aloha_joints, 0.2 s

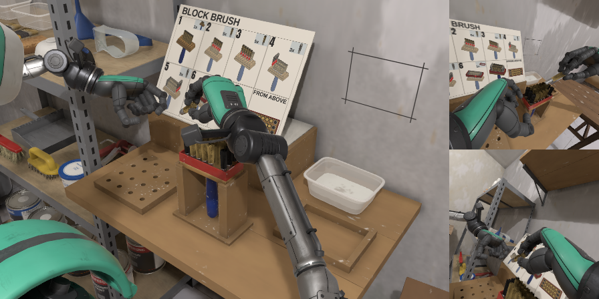R joints 62 46 -50 112 96 -20 -5, 520 29 316, 21 80 -56, 48 41 77, 5, tips 15 38 124, 24 56 125, 6 59 126, -10 42 56, -22 41 51. L joints 73 72 -61 110 113 -41 25, 518 152 246, -11 -74 -66, -97 23 -9, 22, tips 16 -21 107, 17 -73 108, 6 -43 74, -10 -40 66, -22 -39 60. Torso joints 233. Base. Camera -33 -493 692, 66 54 -53, 63 -78 -1
[1.271, 1.262, -1.060, 1.913, 1.975, -0.717, 0.438, 0.23, 0.016, -0.021, 0.107, 0.017, -0.073, 0.108, 0.006, -0.043, 0.074, -0.010, -0.040, 0.066, -0.022, -0.039, 0.060, 1.089, 0.805, -0.881, 1.962, 1.676, -0.348, -0.094, 0.05, 0.015, 0.038, 0.124, 0.024, 0.056, 0.125, 0.006, 0.059, 0.126, -0.010, 0.042, 0.056, -0.022, 0.041, 0.051, 0.233, 0.000, 0.000, 0.000]

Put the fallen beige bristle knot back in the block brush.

[1.272, 1.261, -1.060, 1.912, 1.974, -0.721, 0.440, 0.23, 0.016, -0.022, 0.107, 0.017, -0.072, 0.108, 0.006, -0.043, 0.073, -0.010, -0.041, 0.065, -0.021, -0.039, 0.060, 1.089, 0.805, -0.881, 1.962, 1.675, -0.348, -0.092, 0.00, 0.014, 0.049, 0.120, 0.023, 0.053, 0.124, 0.006, 0.051, 0.122, -0.010, 0.043, 0.056, -0.021, 0.041, 0.051, 0.233, 0.000, 0.000, 0.000]
